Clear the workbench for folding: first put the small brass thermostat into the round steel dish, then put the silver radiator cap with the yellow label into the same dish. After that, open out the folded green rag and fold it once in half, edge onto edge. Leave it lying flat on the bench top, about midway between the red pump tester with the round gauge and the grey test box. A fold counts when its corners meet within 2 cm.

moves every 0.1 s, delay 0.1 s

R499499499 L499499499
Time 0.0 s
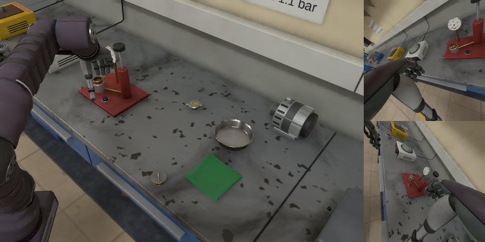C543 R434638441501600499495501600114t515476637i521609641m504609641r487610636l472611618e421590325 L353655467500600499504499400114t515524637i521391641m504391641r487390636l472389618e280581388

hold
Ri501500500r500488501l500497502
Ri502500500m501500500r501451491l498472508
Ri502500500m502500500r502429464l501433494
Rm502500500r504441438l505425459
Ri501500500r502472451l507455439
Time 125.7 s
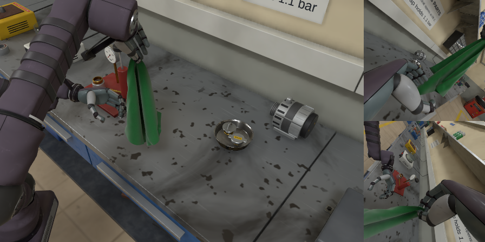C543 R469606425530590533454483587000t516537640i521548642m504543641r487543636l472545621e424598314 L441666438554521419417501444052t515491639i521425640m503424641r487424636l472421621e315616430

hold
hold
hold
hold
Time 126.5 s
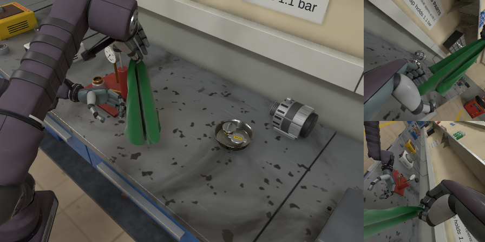C543 R469606425530590533454483587000t516537640i521548642m504543641r487543636l472545621e424598314 L441666438554521419417501444052t515491639i521425640m503424641r487424636l472421621e315616430

hold
hold
hold
hold
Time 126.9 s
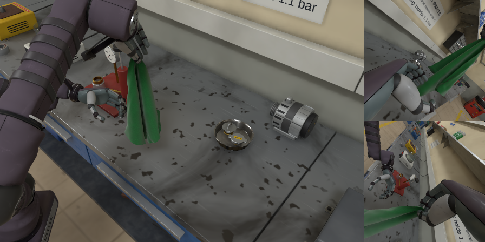C543 R469606425530590533454483587000t516537640i521548642m504543641r487543636l472545621e424598314 L441666438554521419417501444052t515491639i521425640m503424641r487424636l472421621e315616430

hold
hold
hold
hold
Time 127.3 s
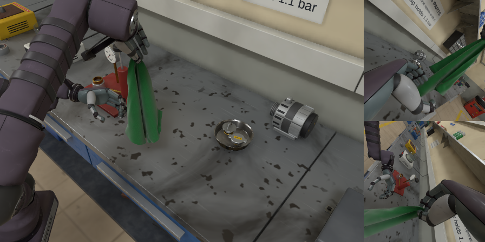C543 R469606425530590533454483587000t516537640i521548642m504543641r487543636l472545621e424598314 L441666438554521419417501444052t515491639i521425640m503424641r487424636l472421621e315616430

hold
hold
hold
hold
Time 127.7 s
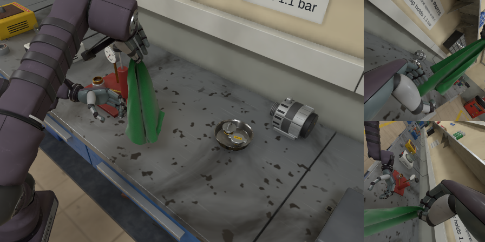C543 R469606425530590533454483587000t516537640i521548642m504543641r487543636l472545621e424598314 L441666438554521419417501444052t515491639i521425640m503424641r487424636l472421621e315616430

hold
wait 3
R499498498500498499500
R498498498500496499500 L500498498t500501500m501501499l500501500
R499498498500493500500 L502498497499500500500t500497500i499502500m501502499
